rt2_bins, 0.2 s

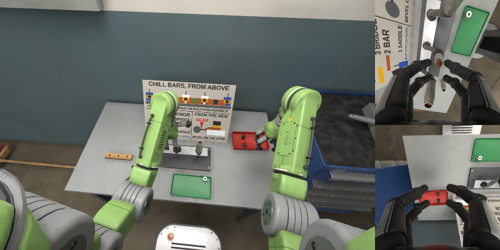R 464 -283 1042, 0 0 -100, -1 100 0, 35, tips 18 -26 146, 18 26 146, -18 26 146, -18 -25 146. L 476 111 982, 0 0 -100, -98 -19 0, 23, tips 18 20 146, 18 -19 147, -18 -20 146, -18 20 146. Base. Head 5 55. Camera 105 6 1655, 57 5 -82, 9 -100 0

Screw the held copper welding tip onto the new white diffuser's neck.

0 128 128 128 128 128 128 183 128 128 128 128 128 128 128 128 128 128 128 128 126 128 128 128 128 158 207 128 128 128 128 128 128 128 128 128 128 128 128 128 128 128 128 128
